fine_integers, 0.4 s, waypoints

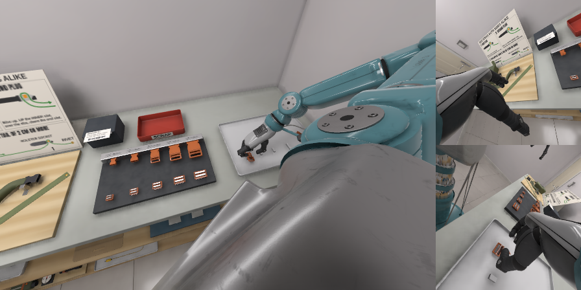R 238 -392 43, 0 0 -100, 55 84 0, 19, tips 16 23 106, 17 70 107, 6 43 74. L 462 226 227, 0 0 -100, -100 0 0, 96, tips 15 12 123, 21 -106 124, 4 -106 125. Base. Head -49 52. Camera 111 -57 526, 41 -47 -78, -75 -66 0
23788,-39231,4271,8968,30095,6,1892,1609,2259,10583,1707,6977,10655,610,4325,7377,46239,22634,22683,-22215,22214,0,9600,1517,1199,12309,2119,-10566,12424,410,-10620,12530,0,0,0,-8504,8993

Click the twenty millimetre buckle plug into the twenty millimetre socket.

23787,-39491,993,8969,30095,6,2241,1614,2029,10660,1618,7302,10747,610,4319,7376,46239,22633,22682,-22215,22214,1,9600,1517,1199,12309,2119,-10566,12424,410,-10620,12530,1,0,0,-8502,8993
